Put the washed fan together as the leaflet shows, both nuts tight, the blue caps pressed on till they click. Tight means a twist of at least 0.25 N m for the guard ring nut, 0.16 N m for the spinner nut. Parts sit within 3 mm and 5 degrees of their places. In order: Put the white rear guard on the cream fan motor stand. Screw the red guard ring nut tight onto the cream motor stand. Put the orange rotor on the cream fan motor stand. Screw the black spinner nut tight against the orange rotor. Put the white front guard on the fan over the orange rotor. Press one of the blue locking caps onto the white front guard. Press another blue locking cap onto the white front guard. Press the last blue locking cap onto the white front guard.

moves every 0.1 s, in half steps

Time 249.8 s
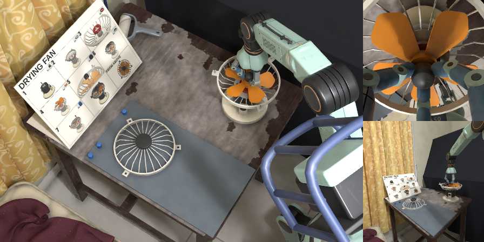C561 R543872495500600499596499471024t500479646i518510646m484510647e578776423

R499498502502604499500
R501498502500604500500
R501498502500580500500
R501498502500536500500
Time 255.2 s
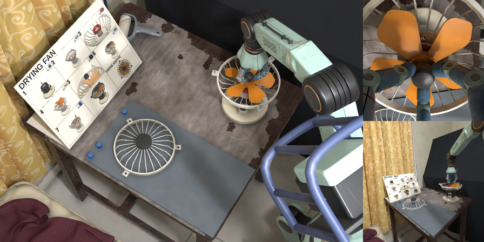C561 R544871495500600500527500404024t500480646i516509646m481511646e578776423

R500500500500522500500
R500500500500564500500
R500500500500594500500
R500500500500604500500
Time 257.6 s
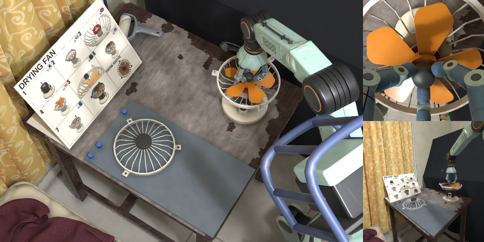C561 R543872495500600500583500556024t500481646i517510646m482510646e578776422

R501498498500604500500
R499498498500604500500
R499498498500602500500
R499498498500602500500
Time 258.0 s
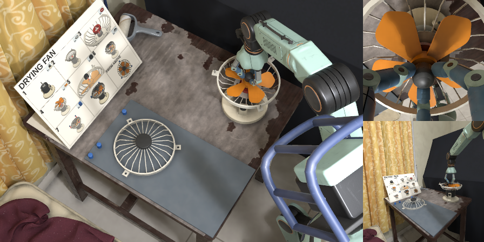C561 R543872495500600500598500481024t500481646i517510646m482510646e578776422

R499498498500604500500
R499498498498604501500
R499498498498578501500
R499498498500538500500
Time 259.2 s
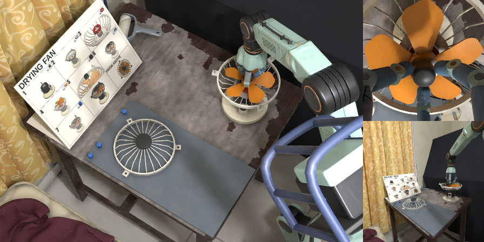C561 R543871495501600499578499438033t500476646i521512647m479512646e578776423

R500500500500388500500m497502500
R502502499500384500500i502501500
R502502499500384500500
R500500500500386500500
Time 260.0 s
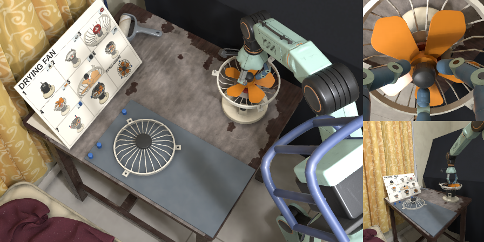C561 R543872495500600500546500589038t500473647i524514647m476514646e578776423

R500500500500386500500
R500498500500386500500
R500500500500382500500
R502500499500384500500
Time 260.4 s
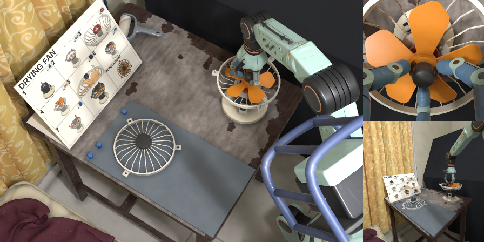C561 R543872495500600500460500592038t500473647i524514647m476514646e578776422

R500500500500384500500
R500500500500384500500
R499500498498384501500
R499500498499384498500
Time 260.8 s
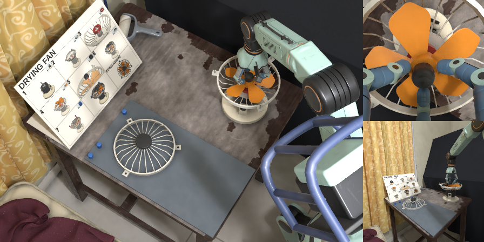C561 R543872495500600499404500527038t500473647i524514647m476514646e578776422

R500500500500384500500
R500500500500386500500
R501500502500384500500
R500500500500384500500
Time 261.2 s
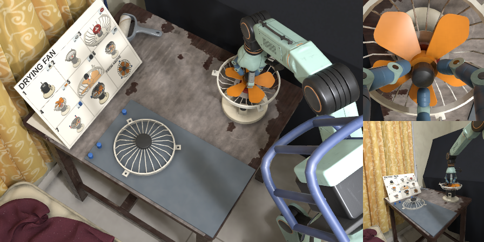C561 R543872495500600500418500443038t500473647i524514647m476514646e578776422

R500500500500384500500
R500500500500384500500
R500500500500384500500
R500500500500390500500
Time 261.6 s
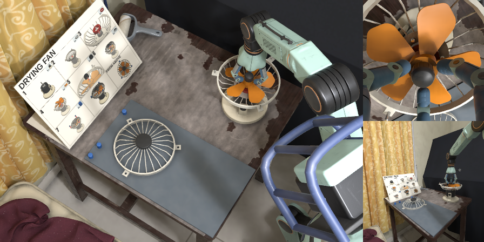C561 R543872495500600500492500400038t500473647i524514647m476514646e578776422

R500500500500420500500
R500500500500452500500
R500500500500474500500
R500500500500488500500t500505500i495497500m504498500
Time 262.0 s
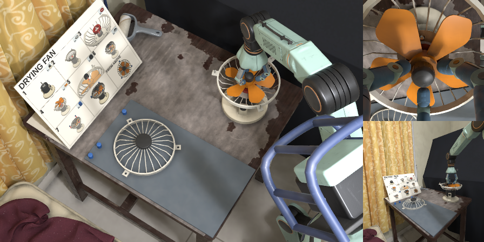C561 R543872495501600500526500403038t500473647i524514647m476514646e578776422

R501500502
Rt500505500i495497500
Rt500505500i495497500m504498500
Rt500505500i495497500m504498500
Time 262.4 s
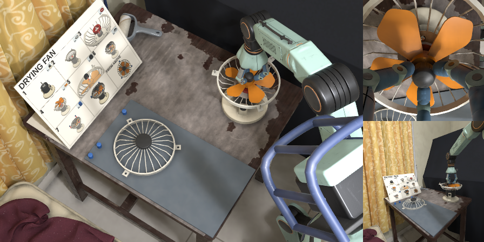C561 R543872495500600500527500404027t500479647i518511647m481511646e578776422

Rt500499500i499499500
Rt500504498i495497497m503498498
Rt500509496i488493494m509494495
Rt500514494i483490491m514491492
Rt500514493i482490490m515491492
Rt500514494
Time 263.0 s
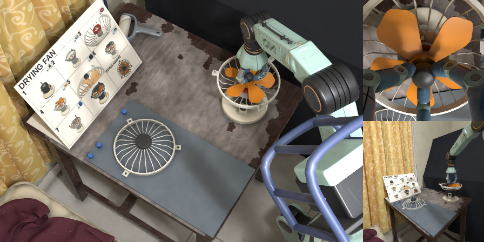C561 R543872495501600500527500404024t500480646i517510647m482510646e578776423

Rt500513494
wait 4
R499498498
hold
hold
R499498498500522500500
R499498498500564500500
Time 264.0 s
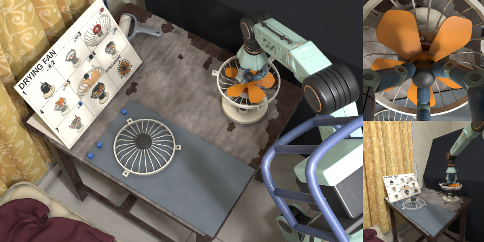C561 R543872495501600500520500402024t500480646i517510647m482510646e578776422

R500498500500594500500
R500498500500604500500
R500498500500606500500
R500498500500606500500
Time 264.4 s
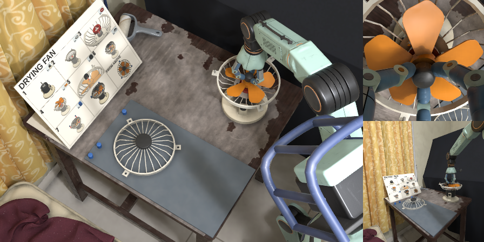C561 R543872495500600500448500415024t500480646i517510647m482510646e578776423

R500498500500604500500
R500498500500602500500
R500498500500602500500
R500498500500602500500
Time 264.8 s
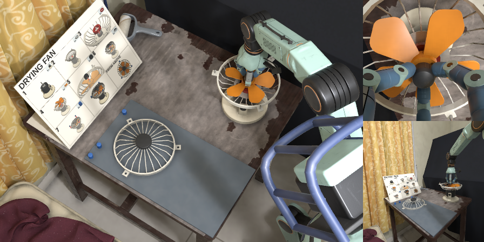C561 R543872495500600500403500477024t500480646i517510647m482511646e578776423

R500498500500604500500
R500498500500604500500
R500498500500604500500
R500498500500602500500
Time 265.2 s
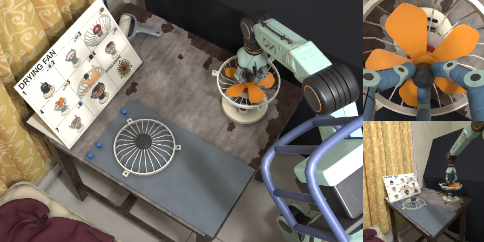C561 R543872495500600500415500553024t500480646i517510647m482511646e578776422

R500498500500604500500
R500498500500604500500
R500496500500604500500
R500496500499602498500
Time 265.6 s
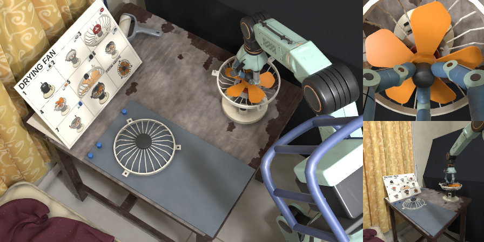C561 R543872495500600500478500598024t500480646i517510647m482511646e578776423

R500498500499604498500
R502498499502604499500
R502496499502604499500
R502496499500606500500
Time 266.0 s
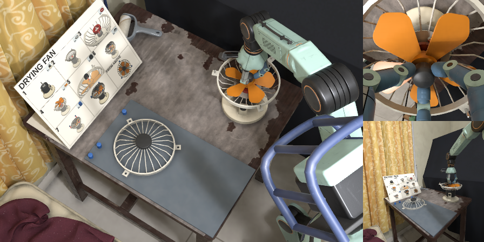C561 R543872495500600500554500584024t500480646i517510647m482511646e578776423

R502496499500604500500
R500496500500604500500
R500496500502604499500
R502496499502604499500
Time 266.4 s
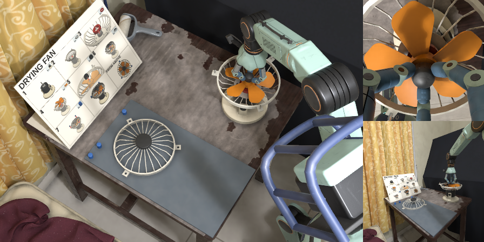C561 R543872495500600500598500520024t500480646i517510647m482510646e578776423

R502496499500602500500
R500496500500604500500
R499496498500604500500
R499496498500604500500
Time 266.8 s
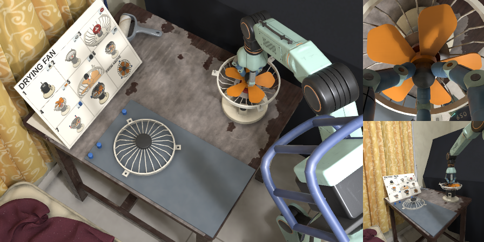C561 R543872495500600500583500444024t500480646i517510647m482510646e578776423

R500496500499578498500
R500496500499538498500
hold
hold
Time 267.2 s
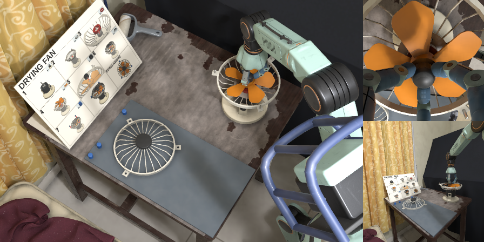C561 R543872495501600499558499418024t500480646i517510647m482511646e578776423

R499496498502498501500t500510496i488492494m511492495
Rt500503498i496497498m504497498
Rt500499500i501501500m499501500
R500496500500490500500t500497500i502502500m497502500
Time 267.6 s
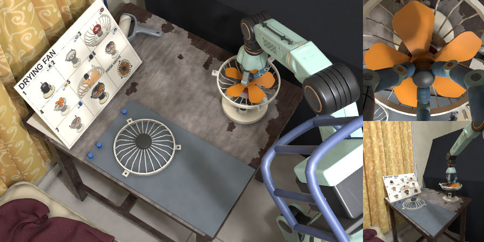C561 R543872495500600500558500419027t500479646i518510647m482511646e578776422

R500498500500452500500t500496500i504502500m496503500
R500500500500414500500t500494500i505503499m495503500
R500502500500396500500t500496500m497501500
R500504500500394500500i502501500
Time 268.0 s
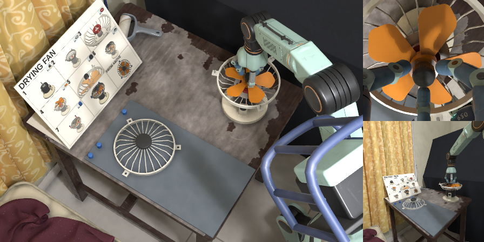C561 R543871495500600501592500462038t500473647i523513646m477514646e578776422

R501502498500394500500
R501500498500394500500
R500500500500394500500
R501500502500394500500
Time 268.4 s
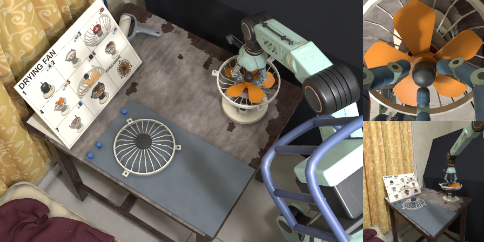C561 R543872495500600500591500541038t500473647i523513647m476513646e578776422

R500500500502396499500
R500500500502400499500
R500500500499424498500
R501500502499454498500
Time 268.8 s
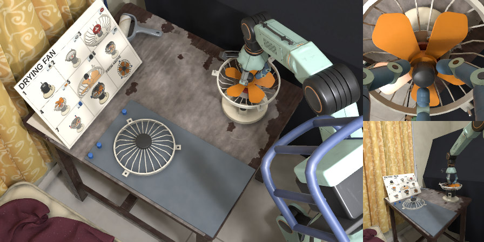C561 R543872495500600501543499590038t500473647i523513647m476513646e578776422

R500500500500476500500
R500500500500488500500t500505500i495497500m504498500
hold
R500502500t500505500i495497500
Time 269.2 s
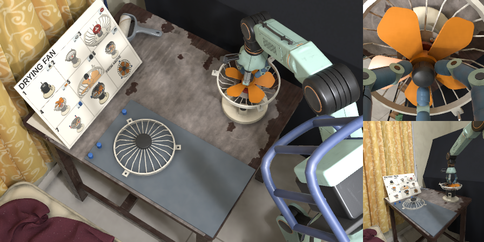C561 R543872495500600501532499595032t500477647i520512647m479512646e578776422

Rt500505500i495497500m504498500
Rt500505500i495497500
Rt500499500i499500500m504498501
Rt500506498i492495496m506497498
Rt500517492i479488487m519489489
Rt500526486i468482477m529483479
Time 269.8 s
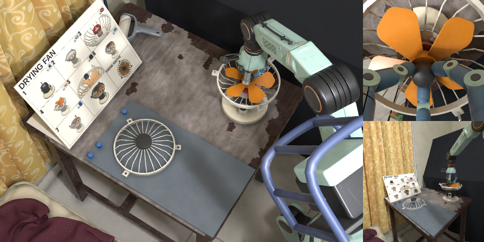C561 R543872495500600501532499595024t500480647i517510647m483510646e578776422

Rt500521489i474485483m523487485
hold
R500498500500504500500
R500500500500532500500
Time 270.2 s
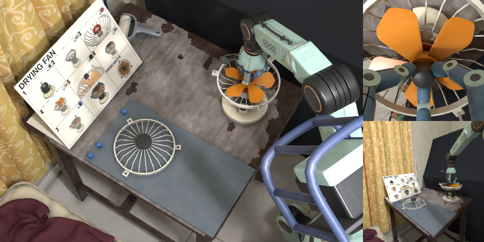C561 R543872495500600501536499593023t500481646i517510647m483510646e578776422

R500502500501564502500
R500502500501578502500
R500504500500578500500t500521489i473484482m524485484
R500504500500572500500t500524487i470483479m527483481
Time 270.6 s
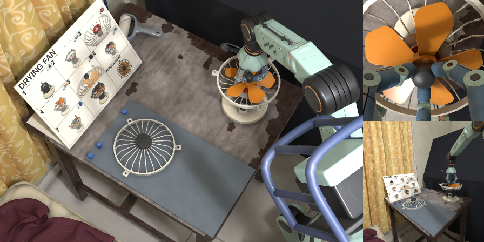C561 R543872495500600501581500559023t500481646i517510646m484510646e578776422

R500502500500566500500t500526485i467481476m529482478
R500504500498554501500t500527484i466480474m531481476
R500504500498542501500t500525486i468482477m528483479
R500502500500534500500t500526485i467481476m529482478
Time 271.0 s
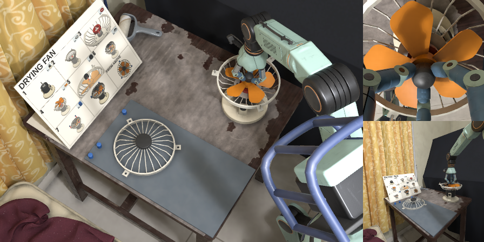C561 R543872495500600500597500524022t500481646i517510646m484510646e578776422

R500502500500528500500t500527484i466480474m531481476
R500504500500526500500
R500504500500526500500t500524486i469482477m528482479
R500504500500526500500t500527484i466481474m530480476
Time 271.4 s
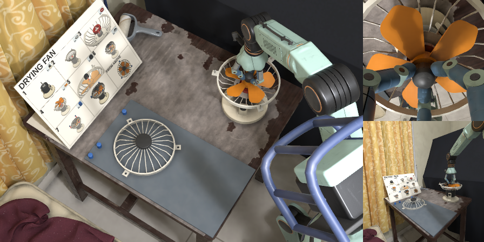C561 R543872495500600501600500504022t500481646i518509646m484511645e578776422

R501502502500526500500
R501502502500526500500i465482474
R501504502500524500500m529479477
R501504502500518500500
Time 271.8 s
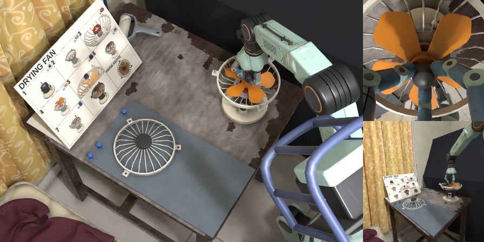C561 R543872495500600501599501486022t500481646i518508646m485511645e578776422

R501502502498512501500
R501504502498510501500
R501504502500510500500i464484474m528478477
R501502502500510500500
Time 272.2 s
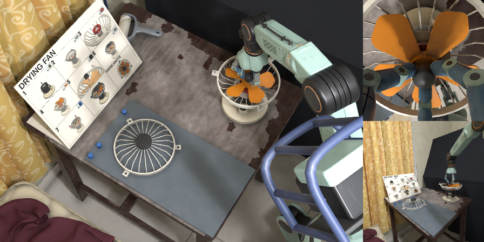C561 R543872495499600501598501478022t500481646i518508646m485511645e578776422

R500500500500498500500
Ri463485474m527477476
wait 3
Rt500518491i474489486m520485487
Rt500504499i493497498m505496498
Rt500498500i501501500m499501500
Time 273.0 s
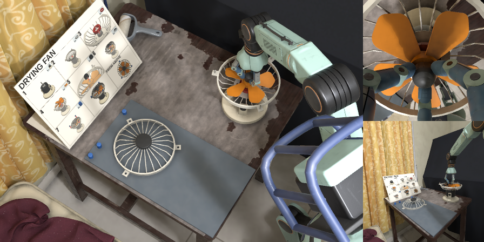C561 R543872495499600501598501481024t500480647i519509647m484512646e578776422

Rt500497500i502502500m497501500
Rt500494499i506504499m494503499
Rt500490500i508506499m490504500
Rt500493500i506505499m492503500
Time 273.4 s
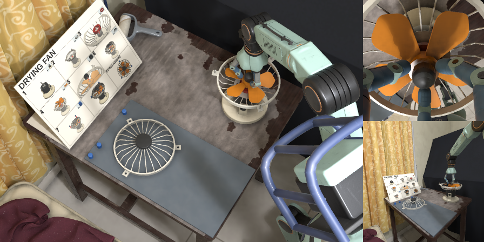C561 R543872495499600501598501480040t500472646i525513646m477515646e578776422

Ri503503500m495501501
Ri500501500
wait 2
R495472497
R487444491500498500500t500493500i506503500m494503500
